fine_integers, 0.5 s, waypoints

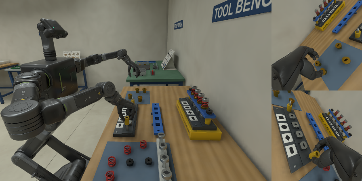R 470 -166 946, 1 1 -100, 78 62 1, 19, tips 15 30 124, 24 63 125, 7 65 125, -10 43 56, -22 42 51. L 456 418 1023, 0 0 -100, -96 29 -1, 45, tips 15 -17 125, 24 -77 126, 6 -77 125, -10 -40 66, -21 -39 59. Base. Camera 591 -853 1359, -9 93 -35, 100 8 -4
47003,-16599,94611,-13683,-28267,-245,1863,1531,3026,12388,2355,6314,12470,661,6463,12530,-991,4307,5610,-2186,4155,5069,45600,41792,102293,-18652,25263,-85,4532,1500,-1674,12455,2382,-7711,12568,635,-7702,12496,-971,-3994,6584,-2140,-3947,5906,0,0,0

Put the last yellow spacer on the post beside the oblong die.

47034,-16545,93545,-13692,-28269,-251,375,1625,4302,12006,2259,5760,12300,633,5707,12240,-1010,4289,5596,-2143,4136,5094,45588,41799,102295,-18651,25262,-77,4563,1509,-1652,12456,2387,-7727,12570,633,-7718,12501,-973,-3996,6598,-2136,-3987,5872,8,-21,-1
